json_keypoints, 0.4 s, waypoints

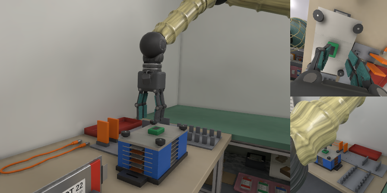R 753 -20 984, 1 0 -100, 96 -27 1, 54. Base. Camera 596 612 1130, 27 -96 -13, -96 -27 3
{"arm": {"points": [752.0, -19.6, 1103.9, 717.1, -9.9, 983.7, 788.3, -30.2, 984.2]}, "base": [0.0, 0.0, 0.000]}

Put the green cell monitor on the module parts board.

{"arm": {"points": [730.0, -14.6, 1104.8, 694.1, -4.7, 984.9, 765.3, -25.1, 984.8]}, "base": [-0.1, 0.0, 0.000]}
